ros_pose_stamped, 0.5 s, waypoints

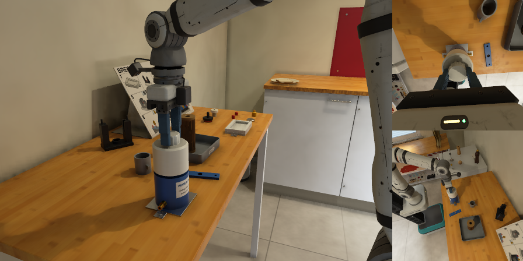R 476 -210 172, -1 0 -100, -11 -99 0, 42. Camera 265 350 395, 25 -91 -33, -97 -26 0
pose: {position: {x: 0.4760, y: -0.2101, z: 0.1716}, orientation: {x: 0.998, y: -0.057, z: -0.004, w: 0.000}}
gripper: {position: 0.0425}

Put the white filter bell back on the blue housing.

pose: {position: {x: 0.4776, y: -0.2085, z: 0.1704}, orientation: {x: 0.996, y: -0.088, z: 0.000, w: -0.001}}
gripper: {position: 0.0535}
